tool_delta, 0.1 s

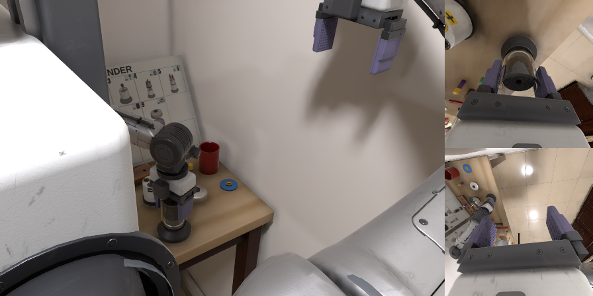R 202 184 555, 0 100 0, 61 0 -79, 94. L -84 611 672, 0 100 0, 81 0 -59, 60. Base. Camera 692, 3 55 84, 100 -5 0

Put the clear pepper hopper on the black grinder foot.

R500500500 L500500511500500500490 B500500500
